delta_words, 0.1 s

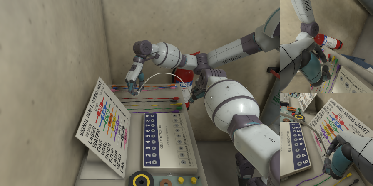R -32 603 882, 13 98 -13, -68 0 -73, 0, tips 23 43 133, 27 72 136, 9 56 78. L 244 596 810, -45 86 23, -45 0 -89, 1, tips 24 -43 133, 28 -72 135, 8 -56 78. Base. Camera 761, -2 56 83, 100 3 0

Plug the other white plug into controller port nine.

R right 15 down 5 near 26 tipnear 7 cw 3 tipright 7 close 1t503512494i503486492m500500500 L left 3 up 1 near 21 tipaway 1 cw 3 tipleft 2 close 1t501493497i501509495m500500500 B500500500
